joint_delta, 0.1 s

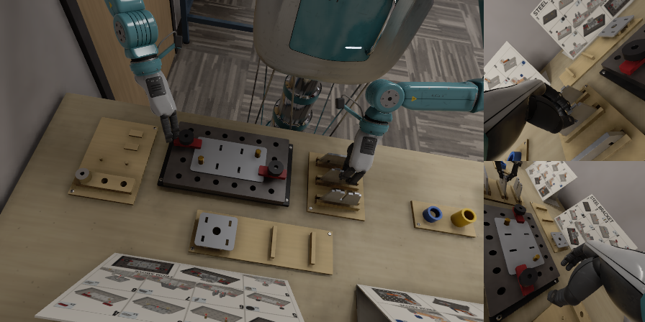R joints 13 91 -51 122 53 -20 21, 331 -362 156, 0 0 -100, 87 49 0, 56, tips 15 11 124, 21 83 126, 4 82 126. L joints 42 37 -90 118 3 -81 89, 347 108 80, 0 0 -100, -100 2 0, 1, tips 15 -38 124, 24 -54 125, 6 -54 125. Torso joints 475. Base. Camera 766 -187 800, -49 2 -87, -12 99 10

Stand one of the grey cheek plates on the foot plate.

R500501500500499501501501t500499500i500500500m500500500 L507504508523512481493499t501488496i499506498m500506497 B500500500
